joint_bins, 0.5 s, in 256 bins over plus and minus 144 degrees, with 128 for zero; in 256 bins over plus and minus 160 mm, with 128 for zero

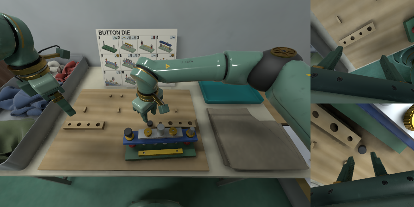R joints 100 8 -99 92 -120 97 6, 455 24 83, 0 0 -100, -76 65 0, 40. L joints 90 64 -67 120 141 -131 -119, 426 297 194, 0 -1 -100, -67 -74 1, 90. Torso joints 268. Base. Head 0 50. Camera 172 0 499, 64 0 -77, 0 -100 0

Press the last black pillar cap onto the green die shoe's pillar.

128 128 128 128 128 128 128 92 127 129 129 127 128 128 126 209 128 128 128 128 128 128
